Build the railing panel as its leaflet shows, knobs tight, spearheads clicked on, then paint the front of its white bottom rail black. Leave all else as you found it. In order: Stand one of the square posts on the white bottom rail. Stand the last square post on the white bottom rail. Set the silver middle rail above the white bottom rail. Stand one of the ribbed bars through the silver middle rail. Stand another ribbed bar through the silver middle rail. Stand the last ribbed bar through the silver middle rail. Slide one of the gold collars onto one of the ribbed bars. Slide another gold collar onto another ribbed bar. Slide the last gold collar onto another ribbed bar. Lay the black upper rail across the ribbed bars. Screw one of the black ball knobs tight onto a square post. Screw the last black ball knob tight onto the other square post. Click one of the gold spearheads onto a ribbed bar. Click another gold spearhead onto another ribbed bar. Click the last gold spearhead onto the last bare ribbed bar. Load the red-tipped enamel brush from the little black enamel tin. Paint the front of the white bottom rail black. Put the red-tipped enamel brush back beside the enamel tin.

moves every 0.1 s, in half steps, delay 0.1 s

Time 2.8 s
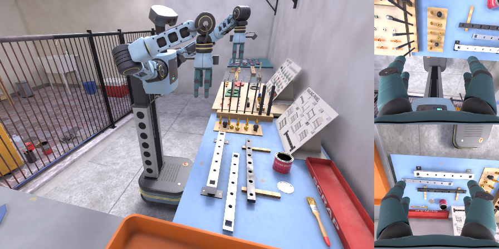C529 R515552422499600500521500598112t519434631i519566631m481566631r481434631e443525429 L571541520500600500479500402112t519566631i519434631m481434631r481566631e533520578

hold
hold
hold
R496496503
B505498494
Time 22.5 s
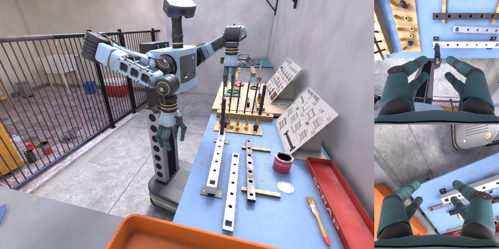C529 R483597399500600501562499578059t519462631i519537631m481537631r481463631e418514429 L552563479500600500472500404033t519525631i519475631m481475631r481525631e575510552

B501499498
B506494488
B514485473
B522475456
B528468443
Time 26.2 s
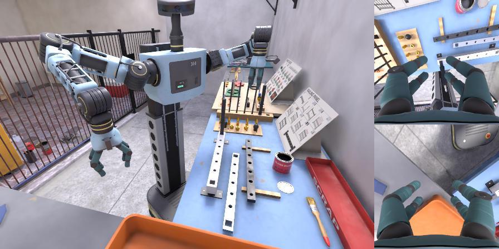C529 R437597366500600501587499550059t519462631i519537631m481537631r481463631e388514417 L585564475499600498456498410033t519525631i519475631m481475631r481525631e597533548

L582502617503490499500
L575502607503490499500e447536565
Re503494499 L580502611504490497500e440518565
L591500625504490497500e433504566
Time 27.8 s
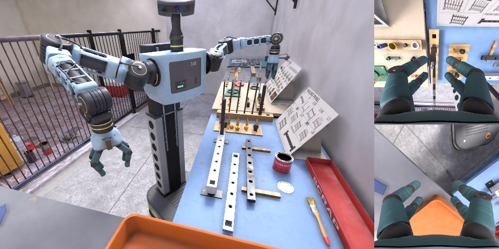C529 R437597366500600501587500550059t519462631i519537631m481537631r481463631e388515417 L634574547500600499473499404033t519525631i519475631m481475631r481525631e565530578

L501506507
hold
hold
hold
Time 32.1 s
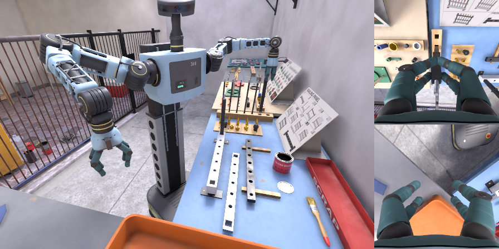C529 R437597366500600501587500550059t519462631i519537631m481537631r481463631e388515417 L634578549500600500473500404000t519507628i519496627m481485630r481515630e564529578

Li500513492m500524488r500476488
Lt500492496
Li500513493
Lm500524489r500477489
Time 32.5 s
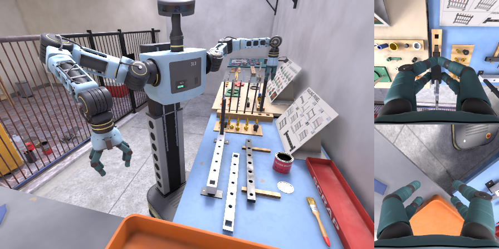C529 R437597366500600501587500550059t519462631i519537631m481537631r481463631e388515417 L634578549500600500473500404000t519507628i519496627m481485630r481515630e564529578

Lt500492496i500512493m500523489
L498494499
L497480496
L493466492
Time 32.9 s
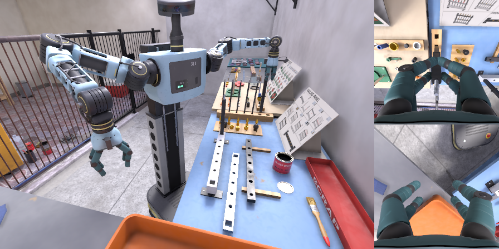C529 R437597366500600501587500550059t519462631i519537631m481537631r481463631e388515417 L634578548500600500473500404000t519507628i519496627m481485630r481515630e564529578

L485458475
L473458454
L459466423e508504497
L442474399
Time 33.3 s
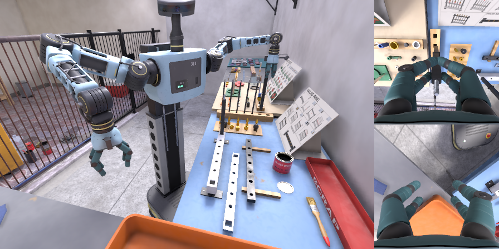C529 R437597366500600501587500550059t519462631i519537631m481537631r481463631e388515417 L632573546500600500473500404000t519507628i519496627m481485630r481515630e564528578

L429482380
L415486371
L405490366
L397494364
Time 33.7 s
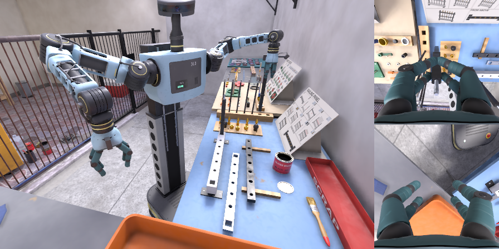C529 R437597366500600501587500550059t519462631i519537631m481537631r481463631e388515417 L623569529501600501473501404000t519507628i519496627m481485630r481515630e566529577

L391496366e553516472
L389498367e570524460
L388498369e587534444
L389498367
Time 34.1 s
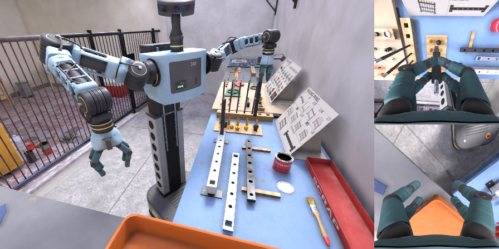C529 R437597366500600501587500550059t519462631i519537631m481537631r481463631e388515417 L607569508501600501473501404000t519507628i519496627m481485630r481515630e573531573

L389498367
L389498365496500503500
L389500365e616574327
L392500364e594552308
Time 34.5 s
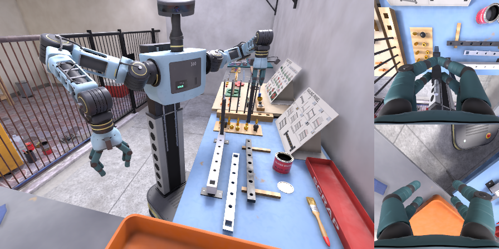C529 R437597366500600501587500550059t519462631i519537631m481537631r481463631e388515417 L590569487501600501473501404000t519507628i519496627m481485630r481515630e591539558

L395498363e569510309
Re501500498 L399496363e544474319
L403496365e522444333
L406498367e503432342
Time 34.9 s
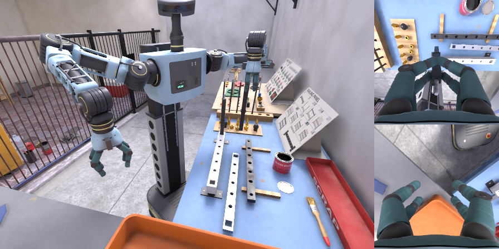C529 R437597366500600501587500550059t519462631i519537631m481537631r481463631e388515417 L575569466500600500473500404000t519507628i519496627m481485630r481515630e604544529

L411500366e485422351
L415500366e472434356
L419500364
L419500364
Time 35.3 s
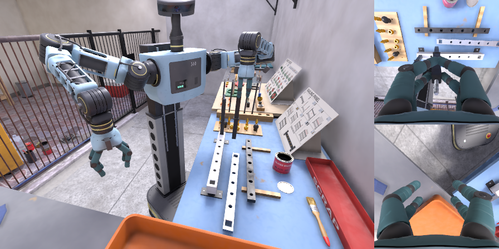C529 R437597366500600501587500550059t519462631i519537631m481537631r481463631e388515417 L561569444500600501473501404000t519507628i519496627m481485630r481515630e603533504

L420500362
L420500362
L420500362
L420500362
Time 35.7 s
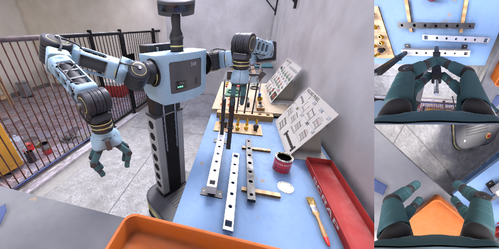C529 R437597366500600501587500550059t519462631i519537631m481537631r481463631e388515417 L548569423500600502473502404000t519507628i519496627m481485630r481515630e594529482

L421502364
L422502367
L426504376
L435508389
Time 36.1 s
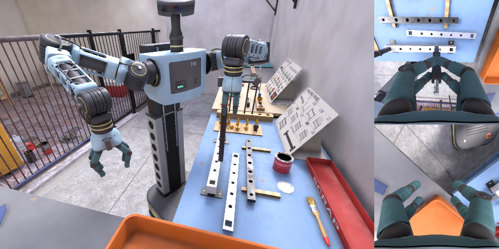C529 R437597366500600501587500550059t519462631i519537631m481537631r481463631e388515417 L536569401500600502473502404000t519507628i519496627m481485630r481515630e577528464

L452518415
L466528442
L482536469
L493538486
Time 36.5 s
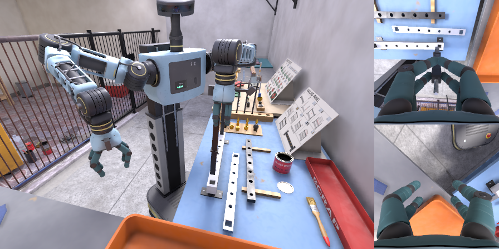C529 R437598366500600501587500550059t519462631i519537631m481537631r481463631e388515418 L527572386500600501473501404000t519507628i519496627m481485630r481515630e560529454

L500528496
hold
hold
hold
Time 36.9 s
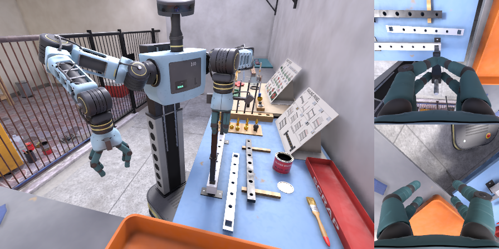C529 R437597366500600501587500550059t519462631i519537631m481537631r481463631e388515418 L526577384500600500473500404000t519507628i519496627m481485630r481515630e558531453

L500498504
hold
hold
hold
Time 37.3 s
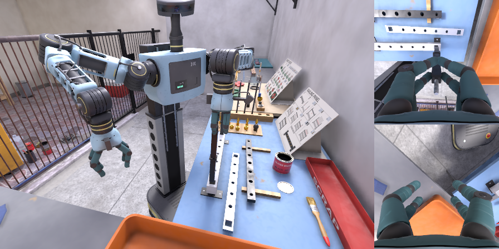C529 R437597366500600501587499550059t519462631i519537631m481537631r481463631e388515418 L526577384500600500473500404000t519507628i519496627m481485630r481515630e559531453

hold
hold
L502506505
L504514506
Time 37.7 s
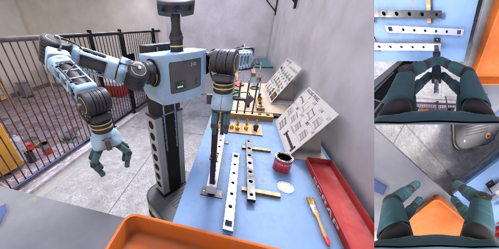C529 R437597366500600501587499550059t519462631i519537631m481537631r481463631e388515418 L526577384500600500473500404000t519507628i519496627m481485630r481515630e559531453

L504526506
L502532505
L502536505
L500538504
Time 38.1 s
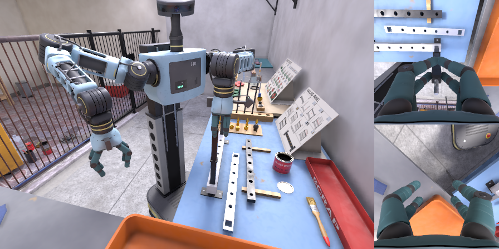C529 R437597366500600501587499550059t519462631i519537631m481537631r481463631e388515418 L527581384500600500473500404000t519507628i519496627m481485630r481515630e560533453

L500538504
L500534504
L501522503
hold
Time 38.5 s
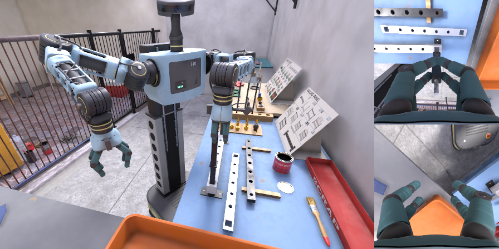C529 R437597366500600501587499550059t519462631i519537631m481537631r481463631e388515418 L527587384500600500473500404000t519507628i519496627m481485630r481515630e561536453

hold
hold
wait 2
L502500505
hold
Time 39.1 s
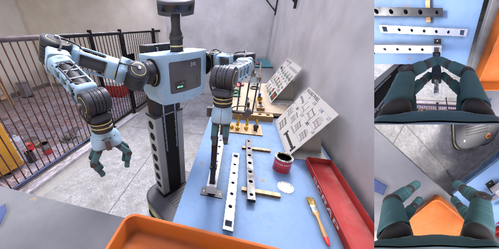C529 R437597366500600501587499550059t519462631i519537631m481537631r481463631e388515417 L527588384500600500473500404000t519507628i519496627m481485630r481515630e561536453

hold
L502500505
hold
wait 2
Lt500495498i500509495m500520491r500480491
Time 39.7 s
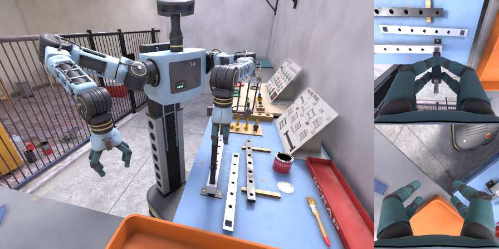C529 R437597366500600501587499550059t519462631i519537631m481537631r481463631e388515417 L527588384500600500473500404000t519507628i519496627m481485630r481515630e561536453

Lt500504501i500498500m500509496r500492496
Lt500514503i500484504m500495500r500505500
Lt500517503i500480504m500490501r500510501
Lm500489501r500510501
Li500490501m500493501
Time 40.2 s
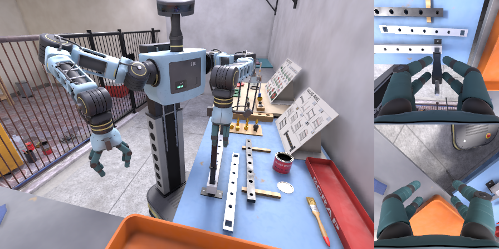C529 R437597366500600501587499550059t519462631i519537631m481537631r481463631e388515417 L527589384500600500473500404023t519521631i519482630m481479631r481521631e561537453

Lm500497500r500503500
hold
L500488504
L500472504
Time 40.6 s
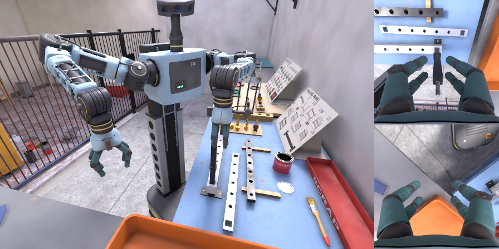C529 R437597366500600501587499550059t519462631i519537631m481537631r481463631e388515417 L527589384500600500473500404033t519525631i519475631m481474631r481526631e561537453

L500448504m500501500
L500422504
L500406504
L504404506
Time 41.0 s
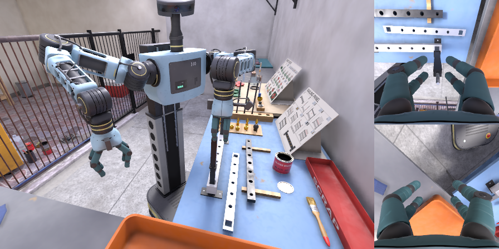C529 R437597366500600501587499550059t519462631i519537631m481537631r481463631e388515417 L527581385500600500473500404033t519525631i519475631m481475631r481526631e561534453

L509422509500494500500t500503500i500497500m500497500r500502500
L515450511500486500500
L524482516500470500500t500508500i500492500m500492500r500508500
L532508522500452500500m500493500r500507500
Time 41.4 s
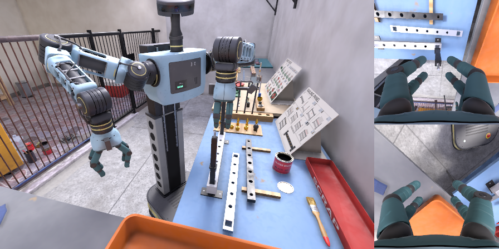C529 R437597366500600501587499550059t519462631i519537631m481537631r481463631e388515417 L528569385500600500477500403038t519527631i519473631m481473631r481527631e560528454

L540534528500436500500t500506500i500494500m500494500r500506500
L545558531500422500500
L547582531502414501500t500501500
L546604529501410503500
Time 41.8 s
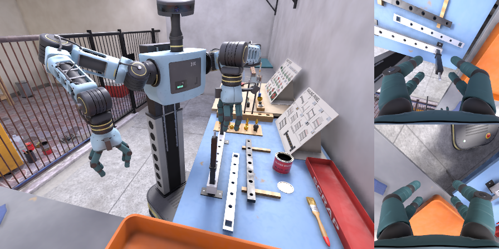C529 R437597366500600501587499550059t519462631i519537631m481537631r481463631e388515417 L534575389500600499511499401051t519534631i519466631m481467631r481533631e567529457

L541618526501408503500
L535622524499408502500
L530622521500408500500
L528620520500408500500
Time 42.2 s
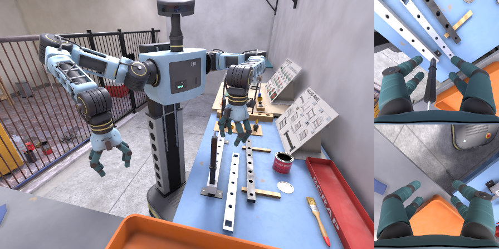C529 R437597366500600501587499550059t519462631i519537631m481537631r481463631e388515417 L541593392500600499557500418052t519534631i519466631m481466631r481534631e575536461

L525620517502408501500
L524620516502406501500
L520618514500422500500
L515614511500448500500
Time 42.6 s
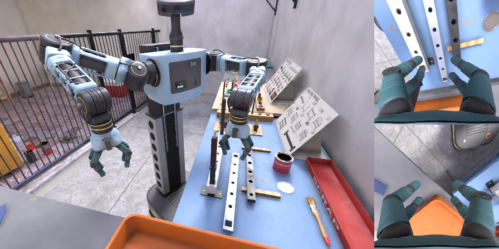C529 R437597366500600501587499550059t519462631i519537631m481537631r481463631e388515418 L545612394500600500589500455052t519534631i519466631m481466631r481534631e578545463

L509600509
L504582506
L503556504
hold
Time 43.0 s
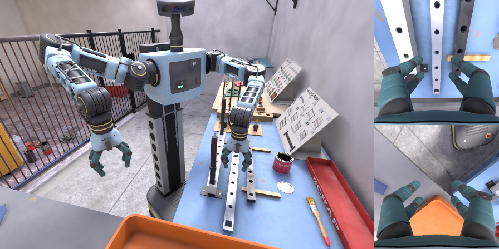C529 R437597366500600501587499550059t519462631i519537631m481537631r481463631e388515418 L546627395500600501596501470052t519534631i519466631m481466631r481534631e577553463

hold
L499504502498500499500
hold
hold
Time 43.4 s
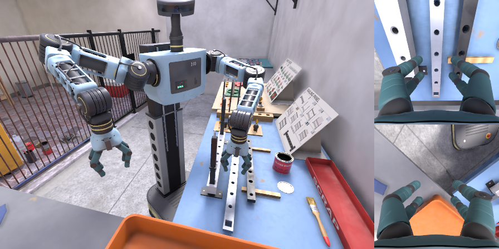C529 R437597366500600501587499550059t519462631i519537631m481537631r481463631e388515418 L546630395500600500596500470052t519534631i519466631m481466631r481534631e577554463

hold
hold
L501514503t500497500i500504500m500504500r500496500
L501532503t500493499i500511498m500511498r500489498
L500552504t500495499i500508499m500508499r500492499
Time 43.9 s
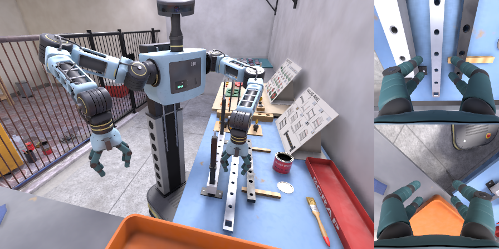C529 R437597366500600501587499550059t519462631i519537631m481537631r481463631e388515417 L546631395500600500596500470049t519533631i519468631m481468631r481532631e577555463

L498562504t500501500i500499500m500499500r500501500
L500562504t500503501i500495501
L499558502
L501552503
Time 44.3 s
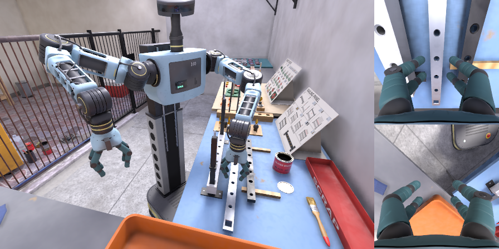C529 R437597366500600501587499550059t519462631i519537631m481537631r481463631e388515417 L546640395500600500596500471045t519531631i519470631m481470631r481530631e574559462

L499544502
L501530503
hold
L501506503
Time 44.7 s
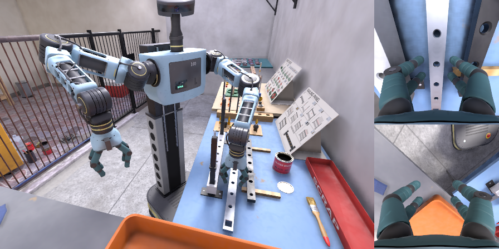C529 R437597366500600501587499550059t519462631i519537631m481537631r481463631e388515418 L546647395500600500596500471047t519532631i519469631m481469631r481531631e572563462

hold
hold
Lt500495500i500505500m500505500r500495500
hold
Lt500495500i500505500
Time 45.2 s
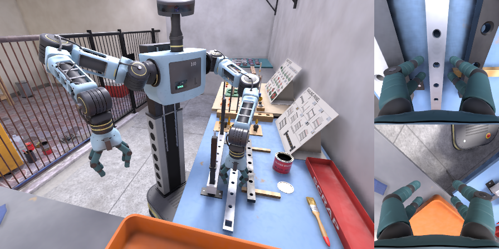C529 R437597366500600501587499550059t519462631i519537631m481537631r481463631e388515417 L546647395500600500596500470045t519531631i519469631m481470631r481530631e572564462

Lt500494500i500505500m500505500r500495500
Lt500494500i500505500m500505500r500495500
Lt500494500i500505500
Lt500494500i500505500m500504500r500496500
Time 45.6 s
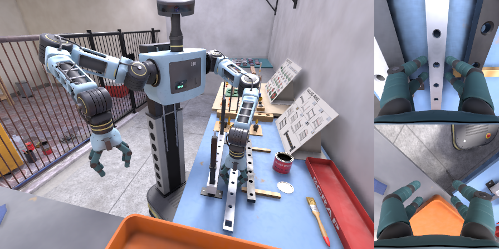C529 R437597366500600501587499550059t519462631i519537631m481537631r481463631e388515417 L546647395500600500596500470032t519523631i519475631m481476631r481524631e572564462

Lt500494500i500505500m500504500r500496500
Lt500494500i500505500m500504500r500496500
Lt500494500i500505500m500504500r500496500
Lt500494500i500505500m500504500r500496500
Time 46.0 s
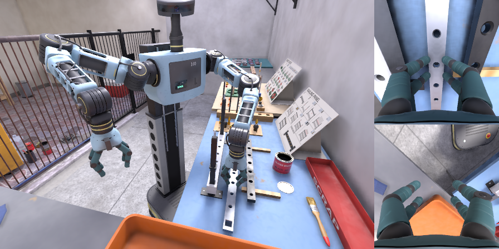C529 R437597366500600501587499550059t519462631i519537631m481537631r481463631e388515417 L546647395500600500596500470019t519516631i519481631m481480631r481520631e572564462

Lt500494499i500505500m500504500r500496500
Lt500494499i500505500m500504500r500496500
Lt500495500i500505500m500504500r500496500
Lt500496500i500505500m500504500r500496500
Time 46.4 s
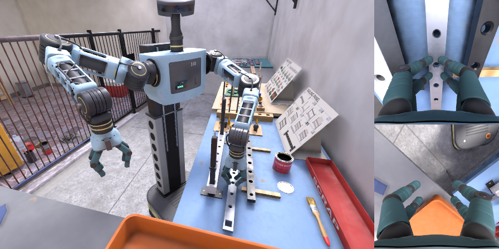C529 R437597366500600501587499550059t519462631i519537631m481537631r481463631e388515417 L546647395500600500596500470007t519510631i519486631m481484631r481516631e572564462

Lt500497500i500505500m500504500r500496500
L499496502t500498500i500505500m500504500r500496500
L499480502i500505500m500504500r500496500
L499464502i500502499m500501500r500499500
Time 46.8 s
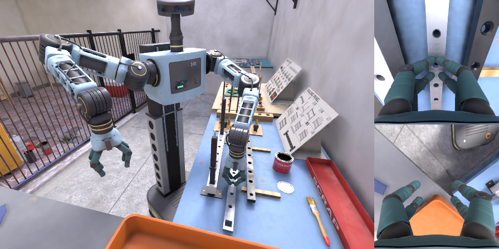C529 R437597366500600501587499550059t519462631i519537631m481537631r481463631e388515417 L546647395500600500596500470000t519505631i519491631m481489631r481511631e572564462

L501450503t500490495i500514493m500512494r500488494
L501450503t500479488i500530481m500527483r500473483
L501462503t500471479i500541465m500538469r500462469
Lt500470477i500543461m500538467r500462467
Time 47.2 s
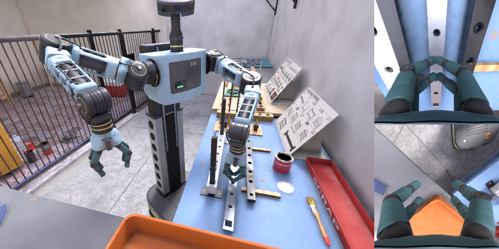C529 R437597366500600501587499550059t519462631i519537631m481537631r481463631e388515417 L546641395500600500596500470000t519504631i519493631m481495629r481505629e574560462

hold
hold
hold
L500498504t500472479i500542462m500536468r500464468
Lt500484488i500530477m500525481r500475481
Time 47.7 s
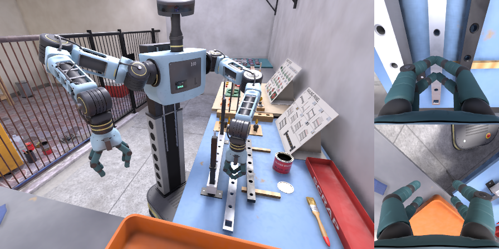C529 R437597366500600501587499550059t519462631i519537631m481537631r481463631e388515417 L546639395500600500596500470000t519502630i519493631m481495629r481505629e574559462

Lt500510499i500500495m500496498r500504498
L501498503t500527501i500476500m500474502r500526502
Lt500527502i500472502m500471503r500529503
Lt500522502m500476503r500524503
hold
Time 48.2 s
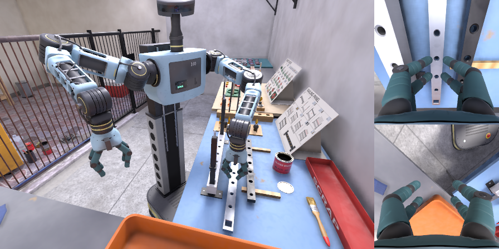C529 R437597366500600501587499550059t519462631i519537631m481537631r481463631e388515417 L546639395500600500596500470018t519519630i519485630m481484629r481516629e575559462

Lt500504500
hold
hold
L501496503
L501480503
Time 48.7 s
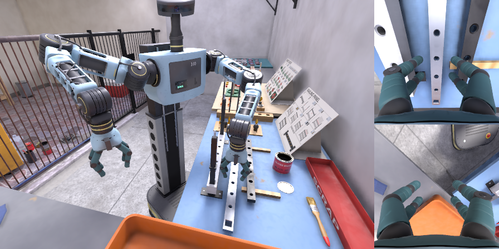C529 R437597366500600501587499550059t519462631i519537631m481537631r481463631e388515417 L546639395500600500596500470051t519534631i519467631m481466631r481534631e575559462

L501462503
L499450502
L499448502
L498462504
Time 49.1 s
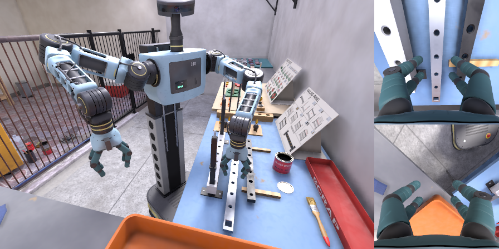C529 R437597366500600501587499550059t519462631i519537631m481537631r481463631e388515417 L546634395500600500596500470051t519534631i519467631m481466631r481534631e576557463

hold
hold
L501496503
hold
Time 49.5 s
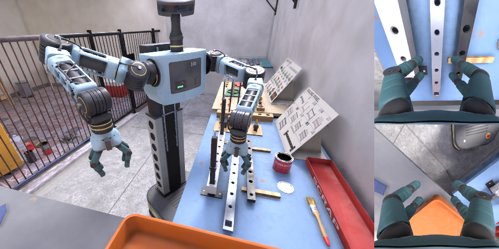C529 R437597366500600501587499550059t519462631i519537631m481537631r481463631e388515417 L546630395500600500596500470051t519534631i519467631m481466631r481534631e577555463

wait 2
L499516502t500497499i500505499m500504499r500496499
L499534502t500493499i500511498m500511498r500489498
L499554502t500496500i500506499m500506499r500494499
L499562502t500500501i500498501m500499501r500501501
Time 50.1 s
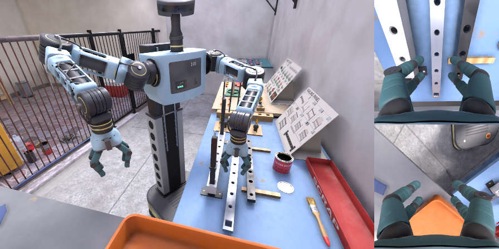C529 R437597366500600501587499550059t519462631i519537631m481537631r481463631e388515417 L546631395500600500596500471048t519533631i519469631m481468631r481532631e576556463

L501564503i500495501
L501558503m500496501r500504501
L501552503t500501500
L501544503
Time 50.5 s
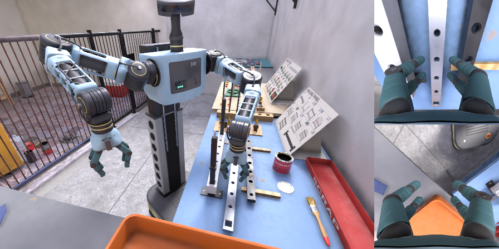C529 R437597366500600501587499550059t519462631i519537631m481537631r481463631e388515417 L546641395500600500596500470045t519531631i519470631m481470631r481530631e573561462

L501530503i500499500
L499516502
hold
hold
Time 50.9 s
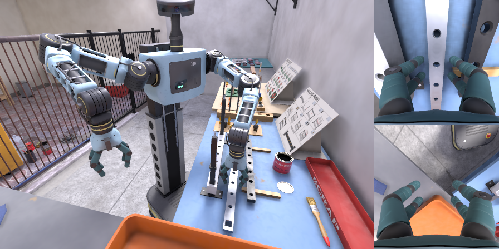C529 R437597366500600501587499550059t519462631i519537631m481537631r481463631e388515418 L546647395500600500596500471046t519532631i519469631m481469631r481531631e571564462

hold
Lt500495500i500505500m500505500r500495500
hold
Lt500495500i500505500m500505500r500495500
Lt500495500i500505500m500505500r500495500
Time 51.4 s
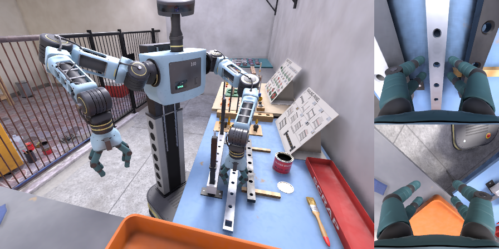C529 R437597366500600501587499550059t519462631i519537631m481537631r481463631e388515417 L546647395500600500596500470040t519528631i519472631m481472631r481528631e571564462

Lt500495500i500505500m500505500r500495500
Lt500495500i500505500m500505500r500495500
Lt500495500i500505500m500505500r500495500
Lt500495500i500505500m500505500r500495500
